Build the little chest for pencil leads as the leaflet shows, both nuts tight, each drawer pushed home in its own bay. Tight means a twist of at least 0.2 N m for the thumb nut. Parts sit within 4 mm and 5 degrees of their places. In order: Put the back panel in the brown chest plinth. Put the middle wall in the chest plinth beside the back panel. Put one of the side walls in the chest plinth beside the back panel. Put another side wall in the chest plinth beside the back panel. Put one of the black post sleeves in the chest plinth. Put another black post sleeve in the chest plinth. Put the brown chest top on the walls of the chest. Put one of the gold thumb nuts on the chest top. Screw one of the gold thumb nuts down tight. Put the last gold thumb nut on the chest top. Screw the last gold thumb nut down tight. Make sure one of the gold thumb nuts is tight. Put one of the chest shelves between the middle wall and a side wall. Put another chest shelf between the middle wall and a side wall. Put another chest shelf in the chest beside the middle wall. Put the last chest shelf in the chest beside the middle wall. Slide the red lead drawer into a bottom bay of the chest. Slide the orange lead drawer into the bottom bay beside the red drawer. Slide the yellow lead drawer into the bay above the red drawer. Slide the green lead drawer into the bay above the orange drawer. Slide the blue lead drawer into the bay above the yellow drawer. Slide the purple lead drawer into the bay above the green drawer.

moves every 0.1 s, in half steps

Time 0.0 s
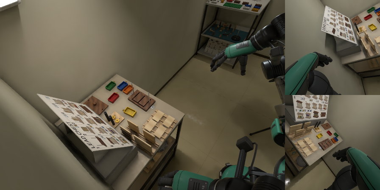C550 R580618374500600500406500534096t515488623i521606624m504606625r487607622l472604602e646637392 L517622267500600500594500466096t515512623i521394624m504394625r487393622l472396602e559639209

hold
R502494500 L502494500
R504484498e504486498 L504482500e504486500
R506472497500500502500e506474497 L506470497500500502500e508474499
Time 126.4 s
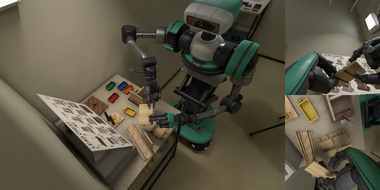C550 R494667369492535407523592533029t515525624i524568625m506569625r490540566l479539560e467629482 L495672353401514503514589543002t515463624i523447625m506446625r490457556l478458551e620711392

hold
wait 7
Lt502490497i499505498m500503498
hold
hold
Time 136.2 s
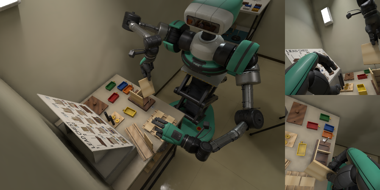C550 R494650403514591461453540579001t515537624i524553626m507553626r490543556l478542551e473608480 L504665340448559562567573486037t515479624i524428626m506427625r490460566l479461560e613676346

R503490524517484510500e518464502 L488498485487502477500
R504492516511488507500 L493498489492500485500
R503496508504496503500t502514496i499493497m499492496
R500502504
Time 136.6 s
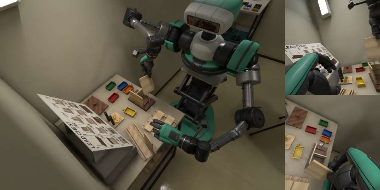C550 R494649407512594468446533578001t515537624i524553626m507553625r490543556l478542551e476603480 L503665338454566559573566483037t515479624i524428626m506427625r490460566l479461560e610670344

hold
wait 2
R502498500
R502498500
hold
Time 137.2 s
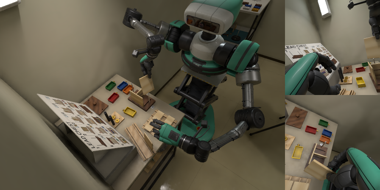C550 R494649406512594468447533578001t515537624i525553626m507553625r490543556l478542551e476603480 L503665338454566559573566483037t515479624i524428626m506427625r490460566l479461560e610670344

hold
R501500506509492505500e512482499 L495500495495500491500
R501500512515484508500e520470496 L489500489490498481500
R501504512517482510500e521468493 L488500487487496477500
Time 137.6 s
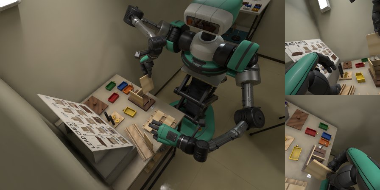C550 R494649408510597476440525576001t515537624i525553626m507553625r490543556l478542551e478600479 L502666336460573556579559481037t515479624i524428626m506427625r490460566l479461560e609667343

R499508510517484510500e521472489 L488500487487494477500
R499510508517484510500 L488502487489492479500
R499512508517484510500e516482486 L488502487489492479500
R499518506515486508500e517480488 L488502487487490479500
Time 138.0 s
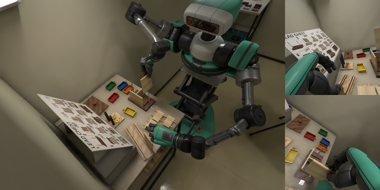C550 R494652410505599490430511570001t515537624i525553626m507553625r490543556l478542551e482595476 L500667333470583547588543481037t515479624i524428626m506427625r490460566l479461560e605661341

R499522506511488507500 L491502491488488481500
R500530504507492505500e503496488 L491502493488486483500
R500538504504494503500 L491504493488486483500
R500542502 L491504495488484483500
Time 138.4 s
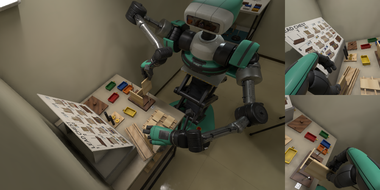C550 R494659411502600495425505566001t515537624i525553626m507553625r490543556l478542551e483594474 L498668330477590537595529488037t515479624i524428626m506427625r490460566l479461560e604655340

R500548502 L494506497490482483500
R498550502 L496506497490482485500
R500548500500500500500 L496504497488482487500
R502546500e498510484 L496506498488482487500
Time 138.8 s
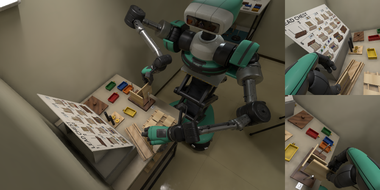C550 R494670411502600495425505566001t515537624i525553626m507553625r490543556l478542551e480598471 L497669329483595527598518499037t515479624i524428626m506427625r490460566l479461560e605652339

R502544500 L496506500489480489500
R502540500 L496510498491480489500
R502534500 L496508498491478491500
R500526500 L496510500489478491500
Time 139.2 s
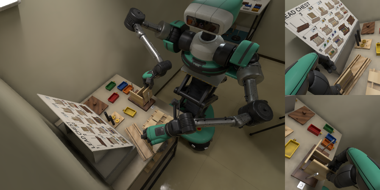C550 R494679411502600496425505566001t515537624i525553626m507553625r490543556l478542551e480600468 L496672329487598518598511514037t515479624i524428626m506427625r490460566l479461560e605650338

R500518500 L498510500489478493500
L498508500491478493500
L498510500491478495500
L496512502489478495500e502488498
